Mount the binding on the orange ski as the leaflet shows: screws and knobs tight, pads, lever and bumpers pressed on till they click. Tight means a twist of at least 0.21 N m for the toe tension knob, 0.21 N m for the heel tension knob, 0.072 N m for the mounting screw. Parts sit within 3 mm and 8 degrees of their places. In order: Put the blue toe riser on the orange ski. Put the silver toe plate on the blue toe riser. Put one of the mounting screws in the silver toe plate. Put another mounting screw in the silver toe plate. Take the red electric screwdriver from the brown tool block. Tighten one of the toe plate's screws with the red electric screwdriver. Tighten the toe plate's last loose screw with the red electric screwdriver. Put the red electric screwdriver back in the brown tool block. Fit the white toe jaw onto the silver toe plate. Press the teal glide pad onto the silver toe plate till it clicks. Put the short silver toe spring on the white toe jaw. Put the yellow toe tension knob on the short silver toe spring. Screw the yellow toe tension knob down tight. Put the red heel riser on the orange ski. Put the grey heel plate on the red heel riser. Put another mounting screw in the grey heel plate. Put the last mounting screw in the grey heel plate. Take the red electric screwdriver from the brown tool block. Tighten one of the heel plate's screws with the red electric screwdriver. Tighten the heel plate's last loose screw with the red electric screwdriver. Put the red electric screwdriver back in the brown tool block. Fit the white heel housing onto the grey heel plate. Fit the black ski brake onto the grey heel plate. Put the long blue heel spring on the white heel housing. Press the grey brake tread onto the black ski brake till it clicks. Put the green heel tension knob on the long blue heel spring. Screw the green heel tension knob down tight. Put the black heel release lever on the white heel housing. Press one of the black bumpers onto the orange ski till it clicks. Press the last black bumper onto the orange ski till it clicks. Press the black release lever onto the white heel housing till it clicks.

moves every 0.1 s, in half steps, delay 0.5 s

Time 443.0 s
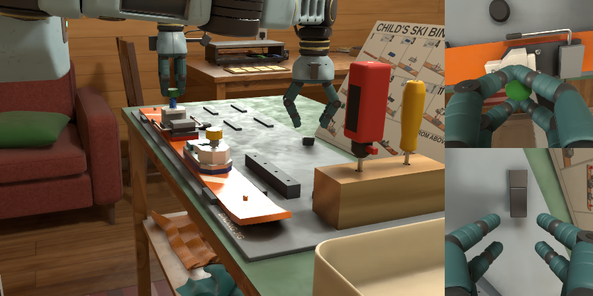C518 R547561493500600500599500487038t519473631i519527631m481527631r481473631e501501435 L472552524499600500511500401000t521500627i519492631m481498630r481504629e424506589

L499500504500664500500r500462467
L499500504498664499500
L497500503498666499500t497482487
L495500503499652502500
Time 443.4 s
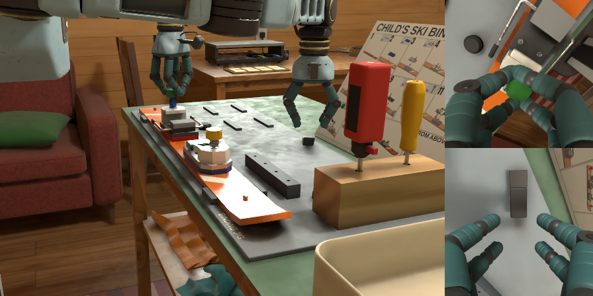C518 R547561493500600500599500487038t519473631i519527631m481527631r481473631e501501435 L472552524500600500431500428000t521499627i519492631m481498630r481505630e424505590

L493500504499608502500
Lm500534468r500459465
Lm500532470
L494504506500510500500m500531471
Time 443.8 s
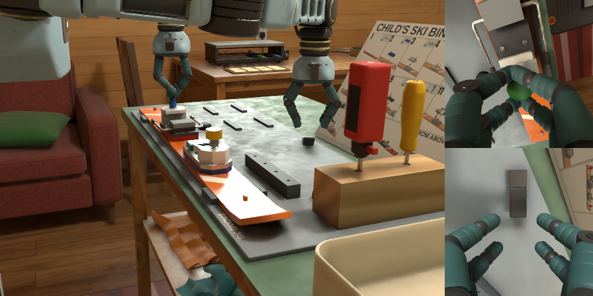C518 R547561493500600500599500487038t519473631i519527631m481527631r481473631e501501435 L473551524500600501400500506000t521497626i519492631m481498630r481507630e424504590

Lr500457463
hold
hold
Lt498484489i500542465m500530473r500458464
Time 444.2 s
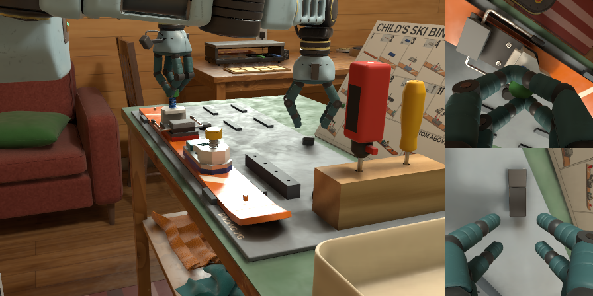C518 R547561493500600500599500487038t519473631i519527631m481527631r481473631e501501435 L473551523500600500424500565000t521496625i519491631m481503627r481509632e424503590

Lt498494496i500531479m500518486r500469478
Lt498511504i500508495m500494500r500492494
Lt498521506i500493499m500480504r500507498
Lt498522506i500493499m500480504r500507499
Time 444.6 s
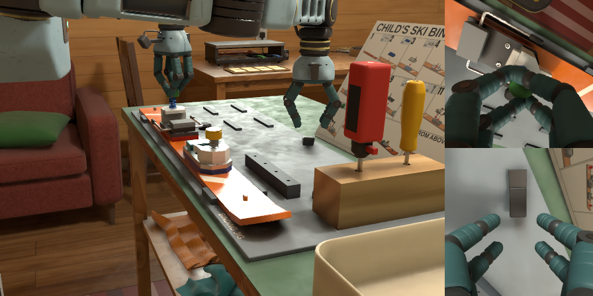C518 R547561493500600500599500487038t519473631i519527631m481527631r481473631e501501435 L473551524500600500427500569000t521496625i519490632m481503627r481510632e424503590

Lt498525507m500481504r500507500
Lt498523505r500505500
Lt499509502i500498500m500496501
L499504504500486500500t499499500r500501500
L498502501500446500500t500494499m500501500
L497502503500402500500
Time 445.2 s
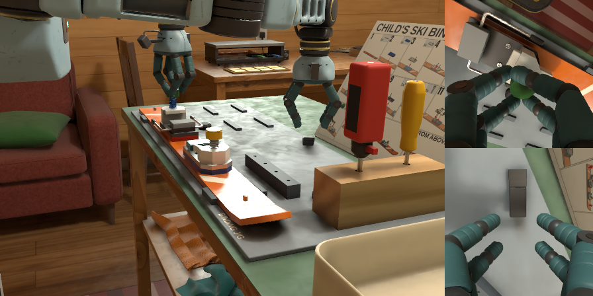C518 R547561493500600500599500487038t519473631i519527631m481527631r481473631e501501435 L473551523500600500427500569002t520504627i519486631m481490629r481514631e424503590

L497502503500370500500t500497500m500501500e544500480
L496504505498356499500t500495500i500505500m500505500r500495500
L497504503498352499500
L497504503498362499500t500495500m500505500r500495500
